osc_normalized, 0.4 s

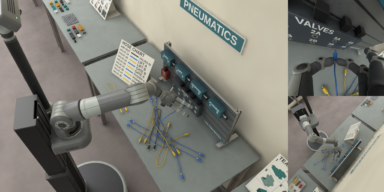R 774 150 131, 74 -25 -63, 14 -85 50, 5, tips 0 -18 159, 30 94 177, 0 11 161, -30 94 176. Base. Camera 299 -835 1515, 14 63 -76, 97 -24 -2

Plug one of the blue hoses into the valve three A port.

[0.070, 0.021, -0.005, 0.000, 0.000, 0.000, 1.00, 0.000, -0.025, 0.023, 0.000, -0.023, 0.010, 0.000, 0.046, 0.049, 0.000, -0.028, 0.013, 0.000, 0.000, 0.000]
